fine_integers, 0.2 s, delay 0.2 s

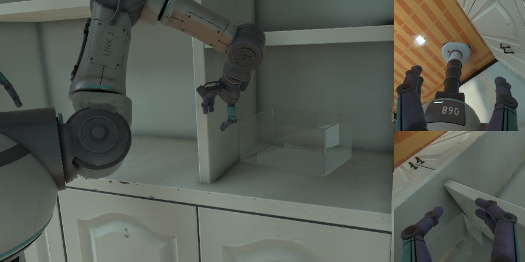R 189 -432 163, 61 11 -79, 75 27 61, 38, tips 0 -25 96, 8 24 97, -8 24 97. L 275 -25 220, 0 0 -100, 0 -100 0, 83, tips 0 50 96, 8 -49 97, -8 -49 97. Camera -533 -137 323, 92 -32 -23, -34 -94 -5
18947,-43234,16314,15395,21057,6460,3820,0,-2532,9599,760,2418,9685,-760,2418,9685,27475,-2515,22003,-31416,1,6,8320,0,5004,9598,760,-4933,9671,-760,-4933,9671

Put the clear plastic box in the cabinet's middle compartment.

19676,-47864,15078,17540,17914,7269,3857,0,-2543,9603,760,2463,9662,-760,2463,9662,27489,-2512,22002,-31415,1,3,8320,0,5004,9598,760,-4933,9671,-760,-4933,9671
